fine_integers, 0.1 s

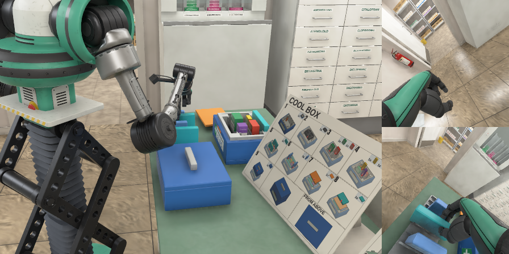R 406 -145 109, 0 0 -100, 73 68 -1, 14, tips 15 31 124, 24 60 126, 6 60 125, -10 40 61, -21 39 55. L 381 545 172, 0 0 -100, -70 -71 0, 11, tips 16 -28 124, 15 -66 126, 6 -43 74, -10 -40 66, -21 -40 60. Base. Camera -587 -923 630, 74 53 -41, 59 -81 1
40597,-14539,10940,-12528,-28781,68,1411,1476,3077,12422,2386,5984,12580,559,5993,12463,-963,3961,6077,-2083,3908,5529,38094,54485,17172,29049,-11855,-11,1143,1559,-2804,12398,1536,-6581,12582,633,-4314,7367,-977,-4038,6578,-2121,-3951,5958,0,0,0

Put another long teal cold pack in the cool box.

40645,-14731,15011,-12778,-28669,69,16,1806,6008,11257,2072,4288,11877,511,4711,11794,-967,3975,5862,-2072,3906,5386,38085,54480,17188,29050,-11856,-9,1087,1552,-2820,12382,1527,-6551,12579,628,-4323,7389,-977,-4024,6536,-2110,-3950,5965,2,-1,0
